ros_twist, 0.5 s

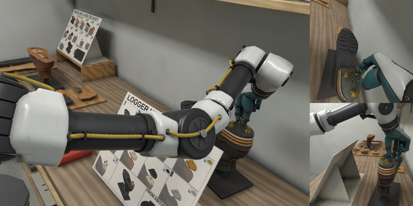R 523 -626 238, 0 0 -100, 99 12 0, 14, tips 14 30 124, 24 59 126, 6 59 126, -10 40 66, -21 39 60. Base. Camera -270 -427 658, 89 9 -44, 12 -99 4

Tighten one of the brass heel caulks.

twist: {linear: {x: -0.001, y: 0.003, z: -0.001}, angular: {x: -0.01, y: 0.01, z: -1.41}}
gripper: {position: 0.000}
thumb: {thumb_x: 0.002, thumb_y: 0.018, thumb_z: -0.004}
index: {index_x: -0.002, index_y: 0.001, index_z: -0.004}
middle: {middle_x: 0.000, middle_y: -0.007, middle_z: -0.004}
ring: {ring_x: 0.000, ring_y: 0.000, ring_z: -0.011}
little: {little_x: 0.001, little_y: 0.002, little_z: -0.009}
cmd_vel: {linear: {x: 0.000, y: 0.000}, angular: {z: 0.000}}
